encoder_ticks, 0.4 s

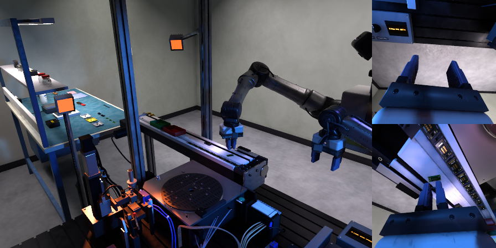R joints -42 130 30 93 118 -70 -37, 529 -418 213, 1 0 -100, 87 -50 1, 12. L joints 89 10 -69 97 92 -111 81, 462 -29 260, 0 0 -100, -11 -99 0, 64. Torso joints 253. Base. Camera 1382 318 771, -58 -72 -37, -77 64 -4
1568,3524,2386,3112,3396,1247,1623,12,3061,2165,1264,3151,3090,786,2965,64,253,0,0,2048

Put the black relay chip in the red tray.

1687,3488,2323,3230,3386,1232,1829,11,3118,2214,1194,3134,3135,848,2829,15,253,0,0,2048
